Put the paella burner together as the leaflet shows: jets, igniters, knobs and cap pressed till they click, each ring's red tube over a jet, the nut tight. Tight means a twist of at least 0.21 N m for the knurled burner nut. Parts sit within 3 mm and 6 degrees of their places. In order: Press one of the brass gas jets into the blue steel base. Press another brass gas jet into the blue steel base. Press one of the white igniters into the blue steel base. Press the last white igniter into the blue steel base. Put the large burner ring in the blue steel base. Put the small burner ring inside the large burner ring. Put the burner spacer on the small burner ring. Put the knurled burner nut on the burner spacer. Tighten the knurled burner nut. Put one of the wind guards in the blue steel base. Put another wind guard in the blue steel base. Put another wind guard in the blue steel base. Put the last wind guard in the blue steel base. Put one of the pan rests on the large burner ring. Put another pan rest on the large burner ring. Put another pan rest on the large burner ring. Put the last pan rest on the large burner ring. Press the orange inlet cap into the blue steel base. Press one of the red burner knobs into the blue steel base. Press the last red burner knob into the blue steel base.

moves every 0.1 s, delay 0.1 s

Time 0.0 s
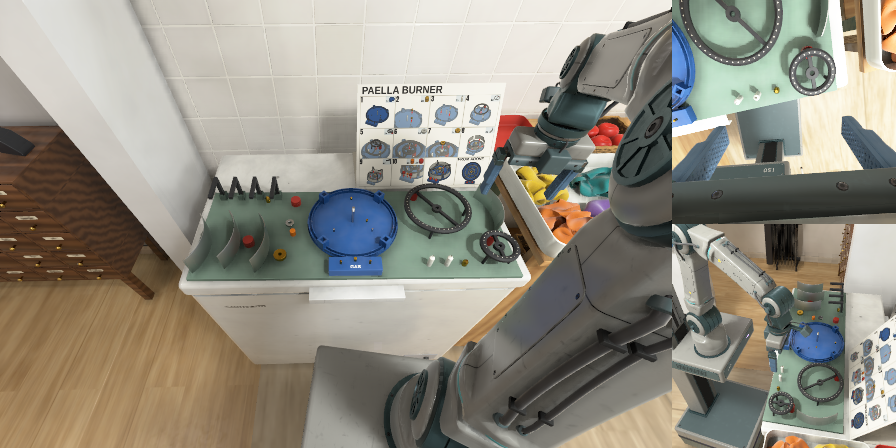C551 R588601351500600500599500487110e549519275

hold
B496500498
B485500493
B470500485
B457501478
B447501473
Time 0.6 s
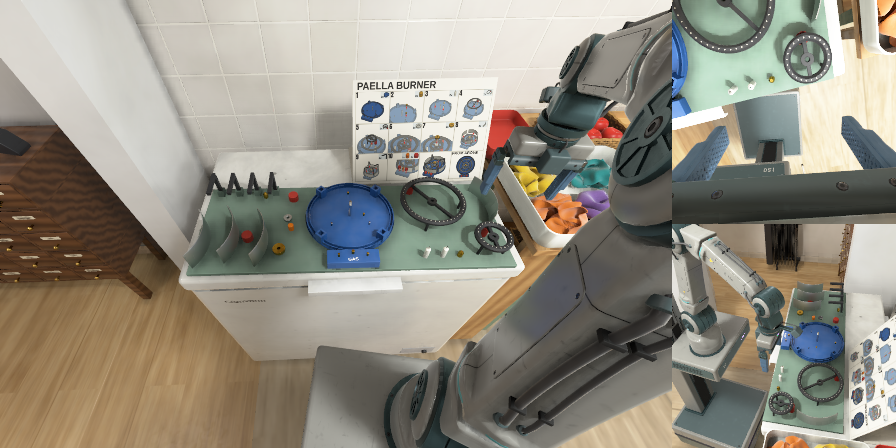C551 R588601351500600500599500487110e549519275

B442502471
R500500499 B441502471
B444502472
B451501477
B461501482
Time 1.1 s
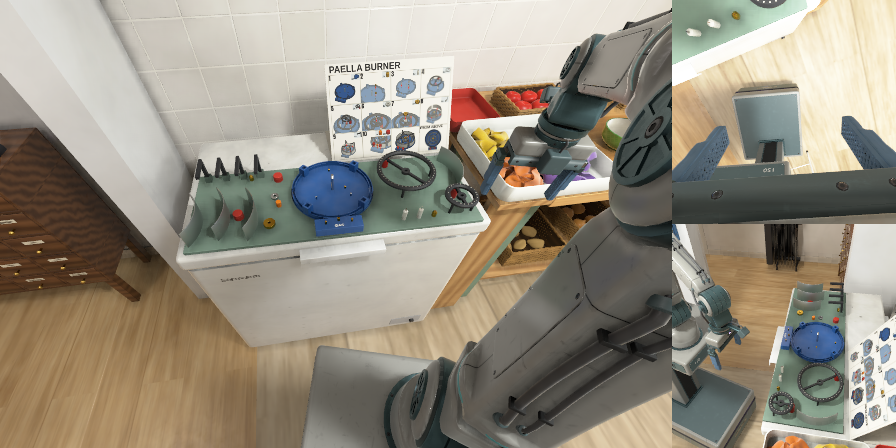C551 R588601351500600500599500487110e549519278

B475500489
B490500496
B499500506
B501500516
B501500528
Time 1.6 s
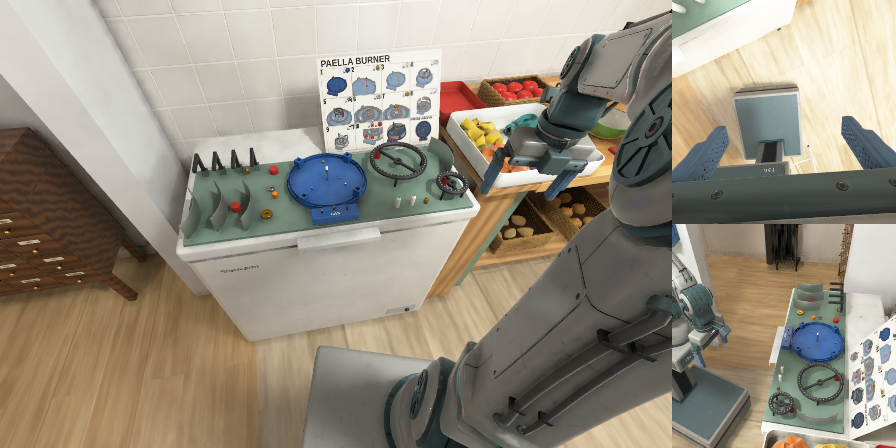C551 R588601351500600500599500487110e549519275

R499499499 B500500539
R499500501 B500500549
B500500558
R499500500 B500500565
B500500570
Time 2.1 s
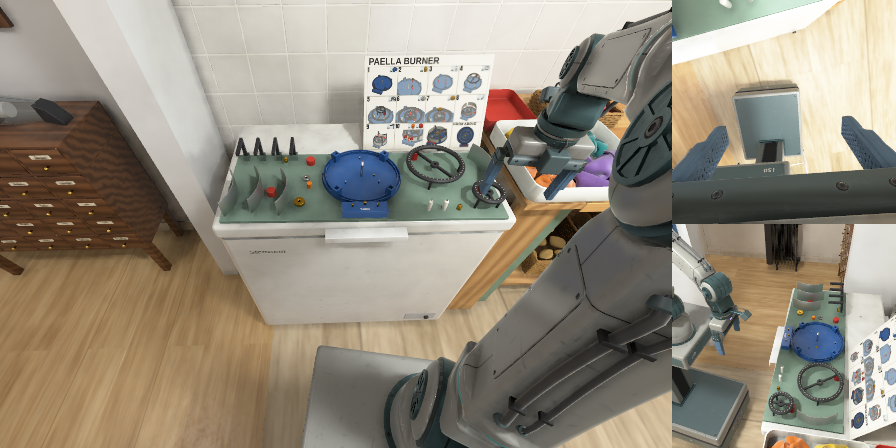C551 R588601351500600500599500487110e549519275

B500500575
B500500579
B500500580
B500500580
B500500578
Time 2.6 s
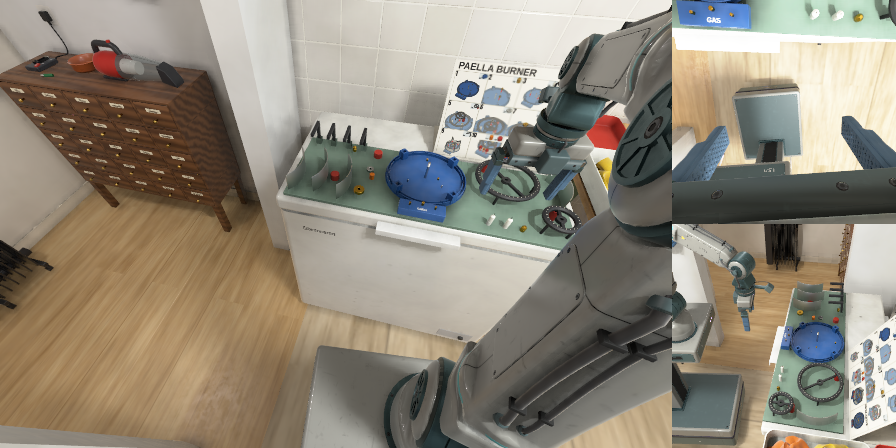C551 R588601351500600500599500487110e550519275

B500500574
B500500568
B500500561
B500500554
B500500544
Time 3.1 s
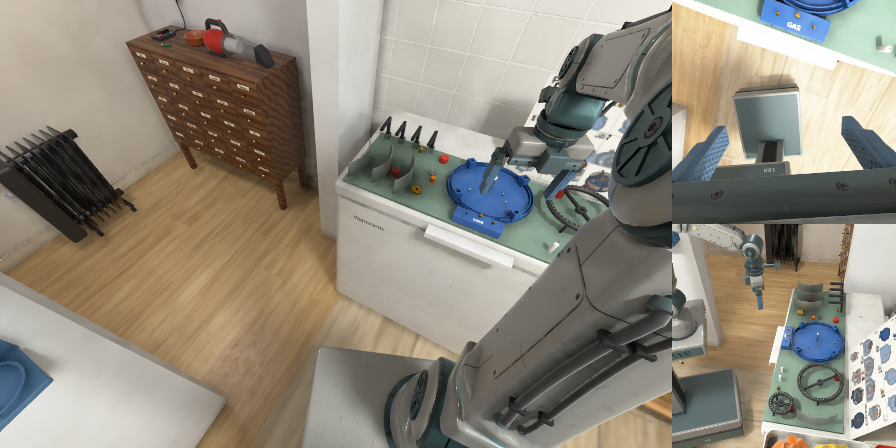C551 R588601351500600500599500487110e549519275

B500500534
B500500522
R501500500 B500500511
B503500499
B510500485
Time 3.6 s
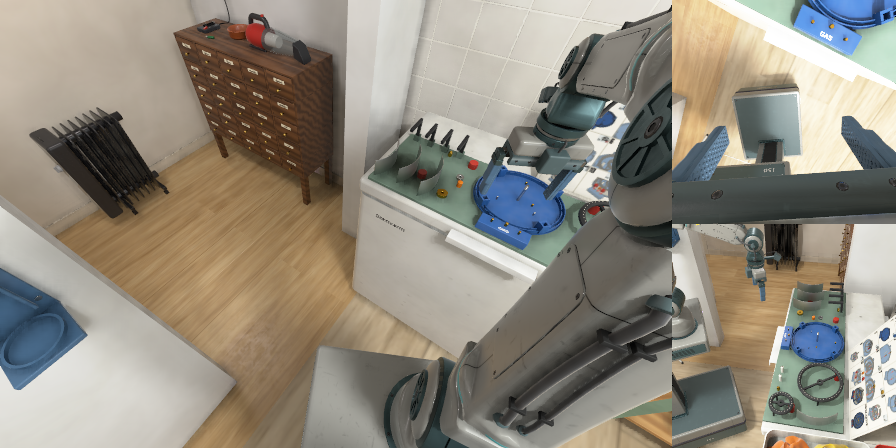C551 R588601351500600500599500487110e549519276

R501500501 B521500469
R502500501 B532499453
B540498442
B546497434
B551497430
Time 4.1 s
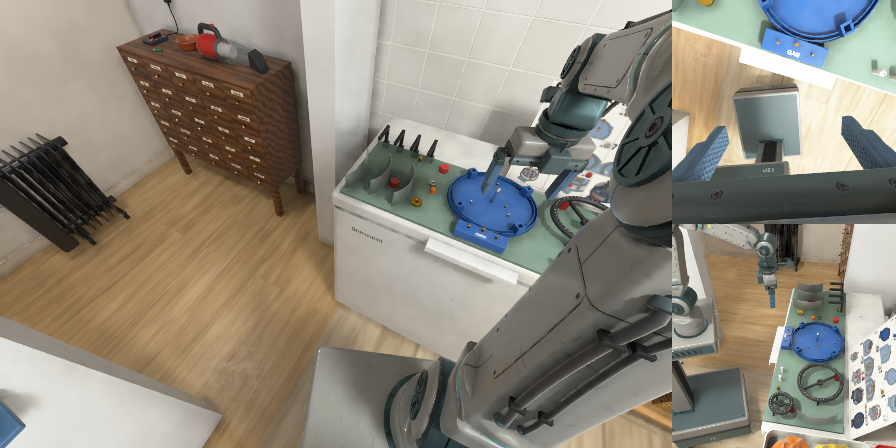C551 R589601351500600500599500487110e549519276

B553497427
R501501500 B552497427
R501500499 B549497430
B544497438
B537498449
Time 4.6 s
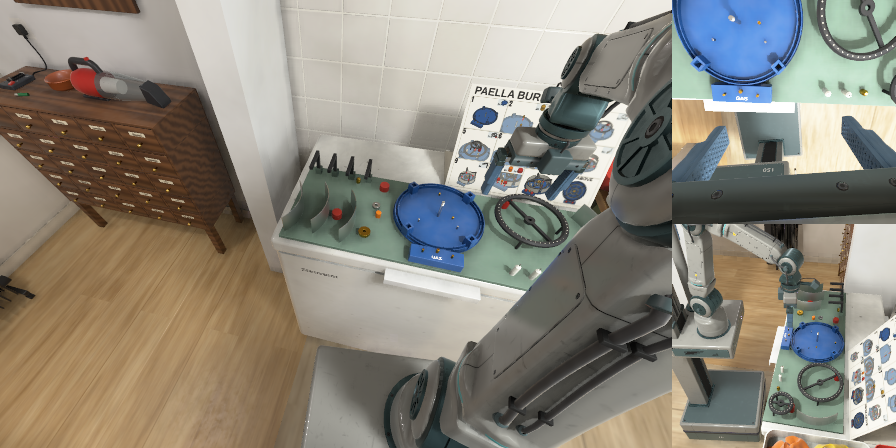C551 R589601351500600500599500487110e549519275

B528498462
R499499499 B517499477
B507499491
R498499499
hold
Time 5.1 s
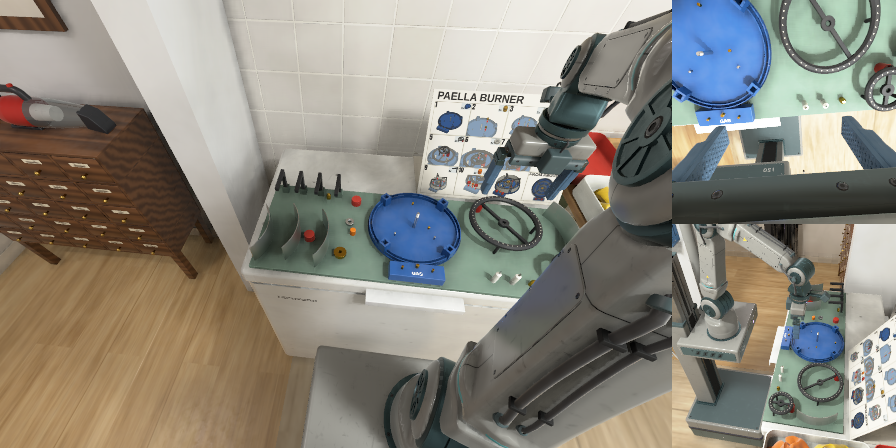C551 R588601351500600500599500487110e549519275

hold
hold
hold
R509512495500500500460 B500500500
R519526489500500500460
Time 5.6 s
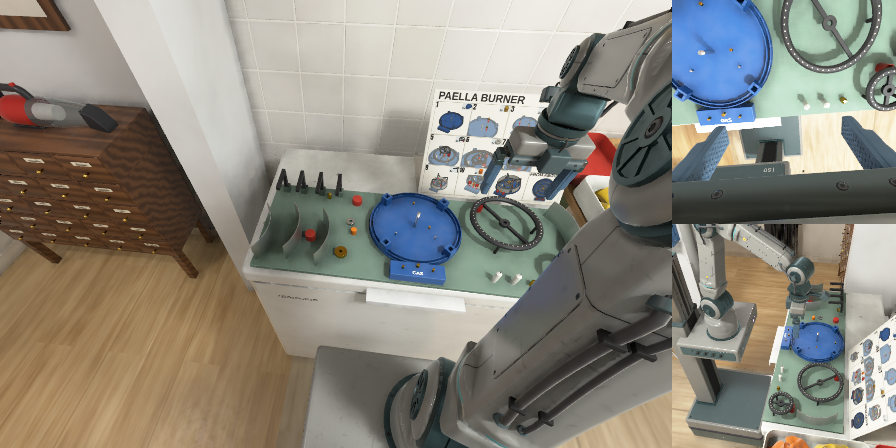C551 R589601351500600500599500487110e549519275

R527537484500500500460
R531542482500500500460
R533543481500500500460
R533544481500500500487
R532544482
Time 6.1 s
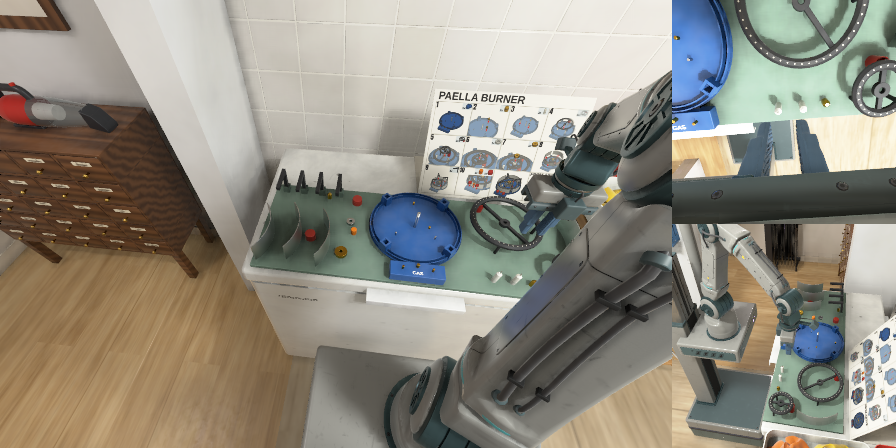C551 R606625341499600500599501487021e557521283

R531543482
R529543483
R524542486
R515536491
R507527496
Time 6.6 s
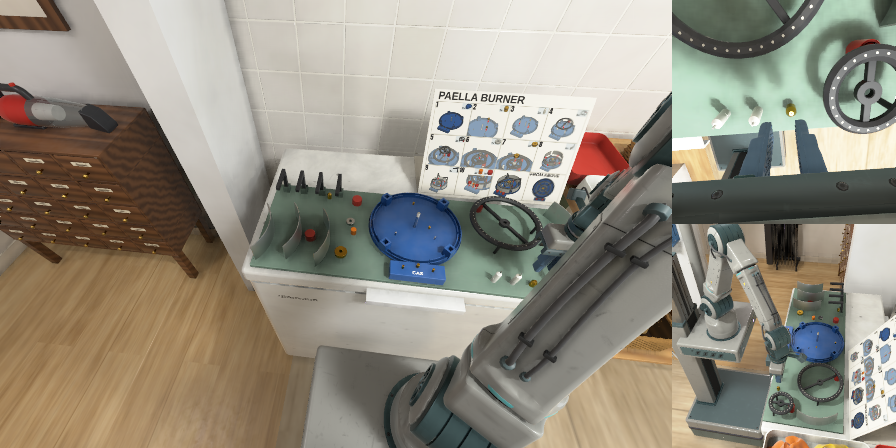C551 R619648333499600500599501487021e570528293

R502515499
hold
hold
hold
hold
R500507499
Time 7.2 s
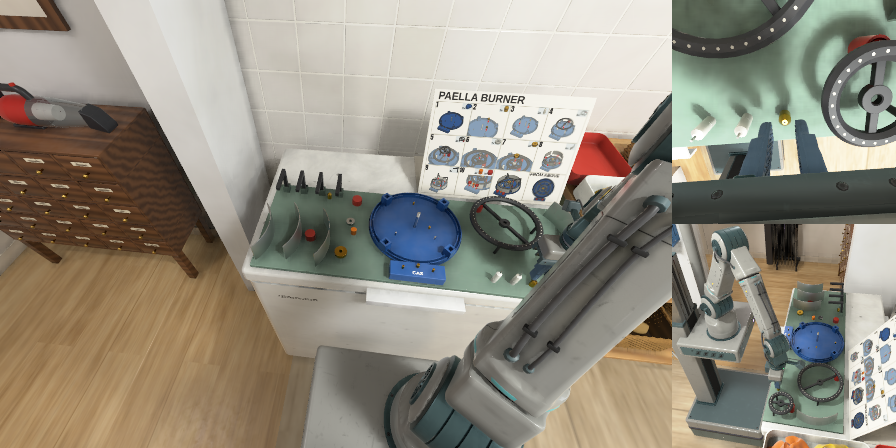C551 R620652332500600500599500487021e572529295

R500514499
R500516500
R500513500
R500510500
R500507500
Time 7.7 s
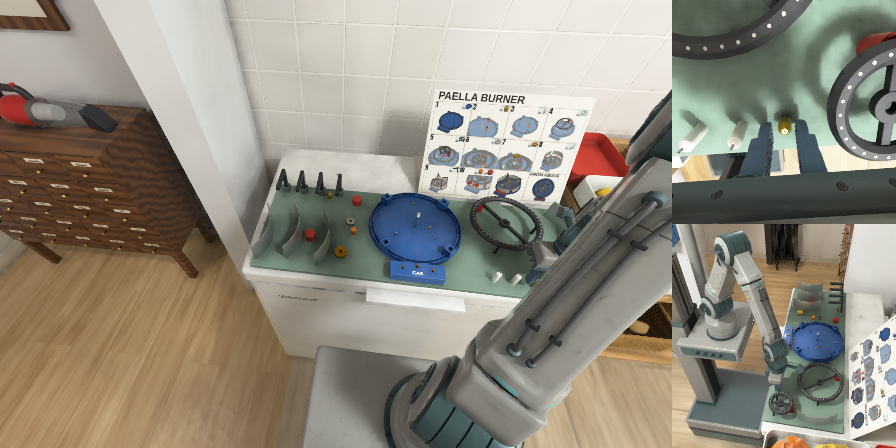C551 R620658332500600500599500487021e575531298

R500504500
hold
hold
R500500500500500499479
hold
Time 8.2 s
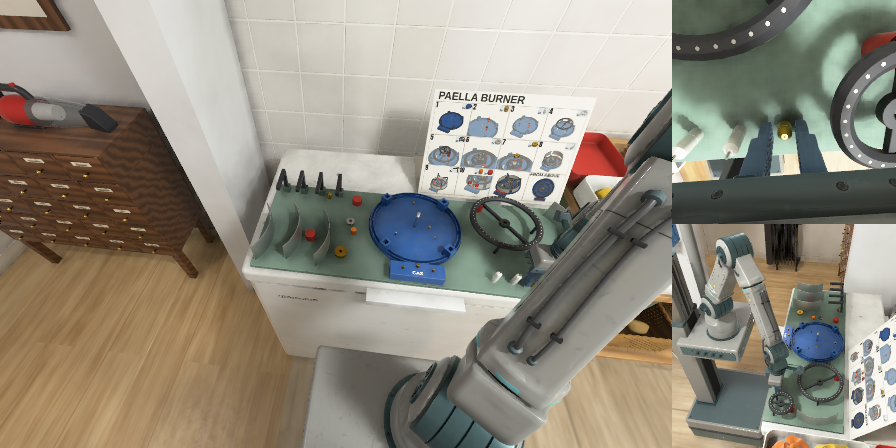C551 R620660332500600500599500487021e576532299

hold
hold
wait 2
R500480500
R498461502
R487456509
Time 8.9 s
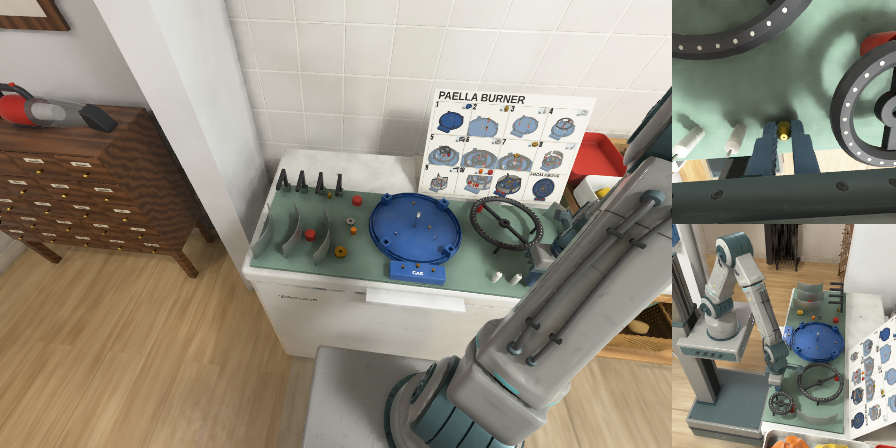C551 R620654332501600500599499487013e571529295

R475465518
R462480529
R452494536
R447501539
R447503539
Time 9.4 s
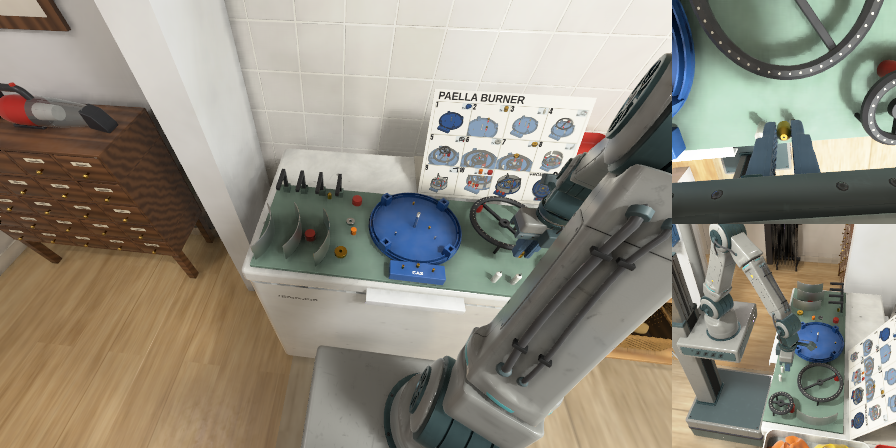C551 R605642344501600500599499487013e561525293

R448502538
R448503539
R449505538
R453509535
R465515525
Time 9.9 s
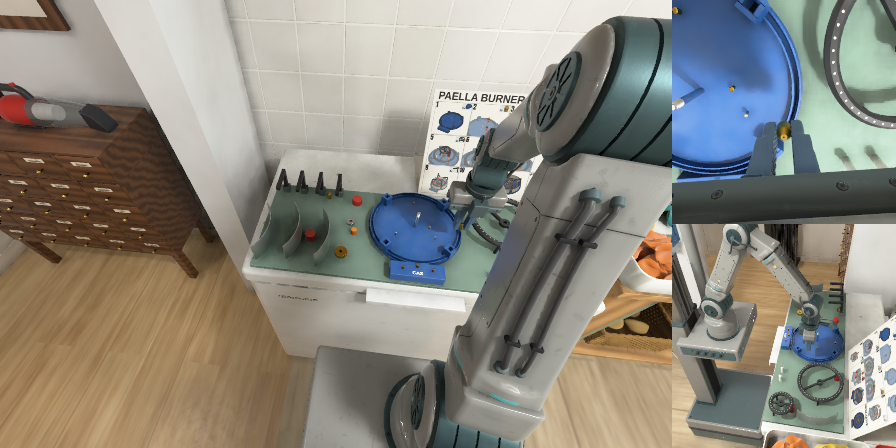C551 R576643365501600500599499487013e553528302

R479519515
R491514507
hold
hold
hold
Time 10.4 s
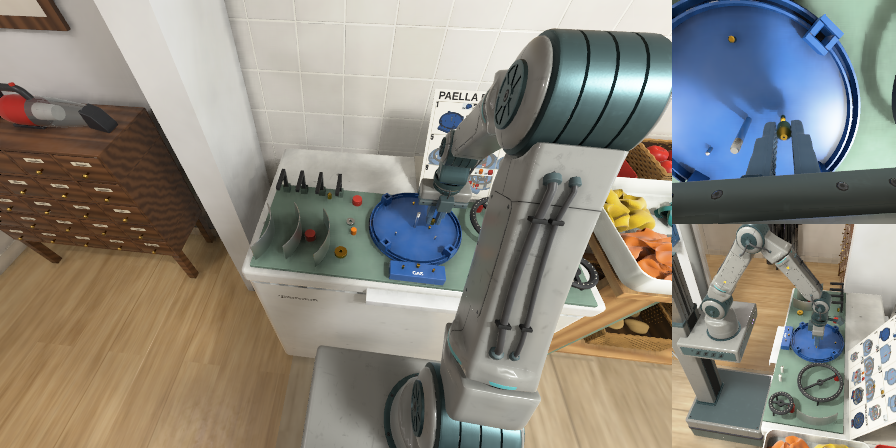C551 R565650373501600500599499487013e550532310

hold
R500502500
R500504500
R500506500
R500506501
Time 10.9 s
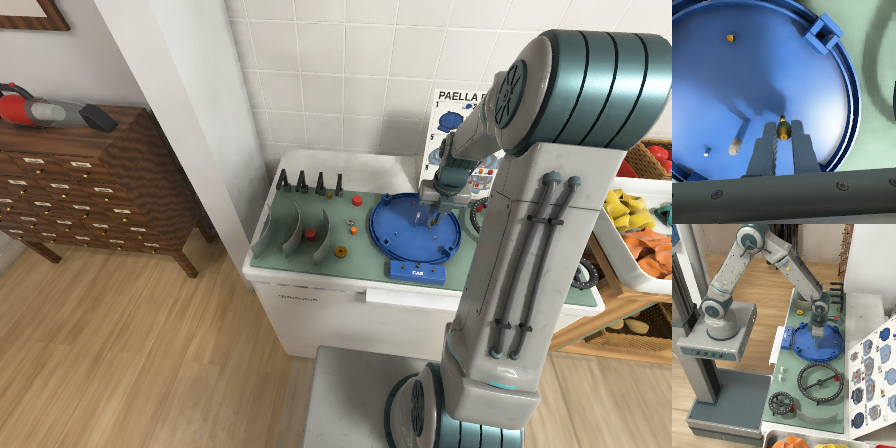C551 R565651373501600500599499487013e550532311

R499506501
R499505500
R500505500
R500505500
R500506500
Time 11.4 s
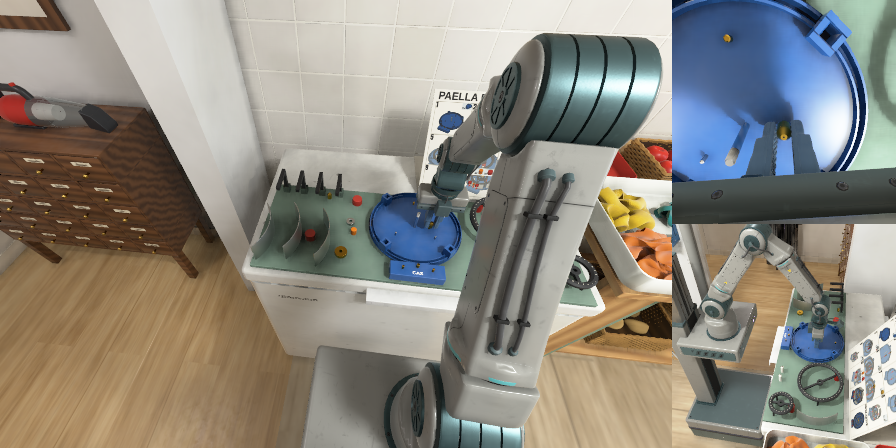C551 R565655373501600500599499487013e551533313

R500506500
R500506500
R500504500
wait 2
R500500500
hold
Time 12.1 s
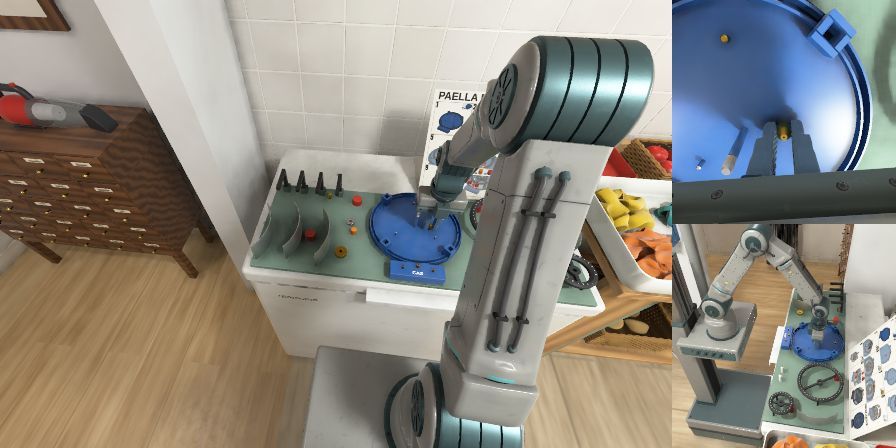C551 R565656374501600500599499487013e551534314

hold
hold
R500500500500500500515
R500500500500500500509
hold
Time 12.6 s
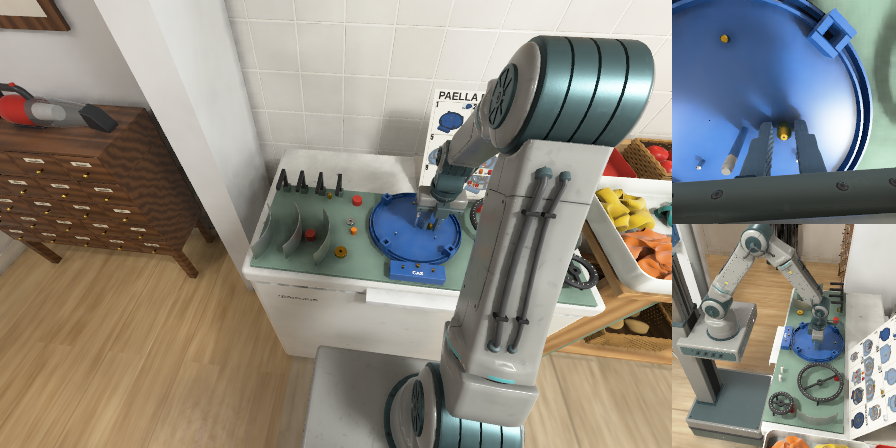C551 R565656373501600500599499487022e551534314

hold
R500494500
R500480500
R500463500500499500500
R497450501500495500500
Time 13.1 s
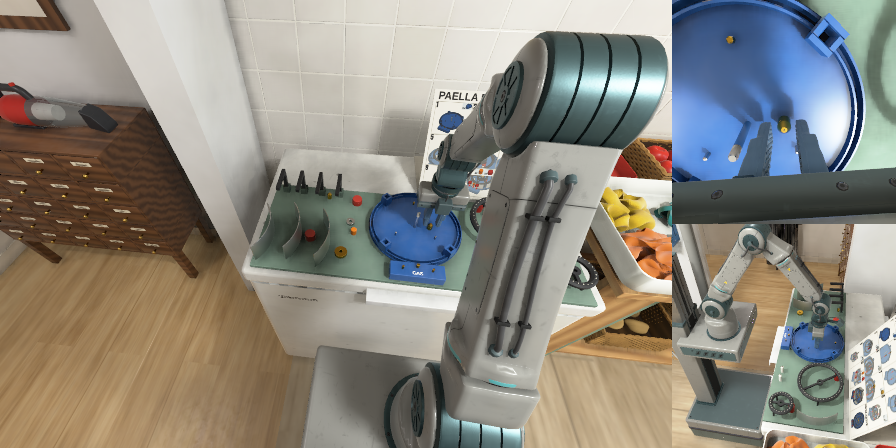C551 R565648373501600500599499487022e550531309

R488450505500489500505
R470463514500480500500
R454478522500473500500
R447489525500471500497
R445495525500470500500
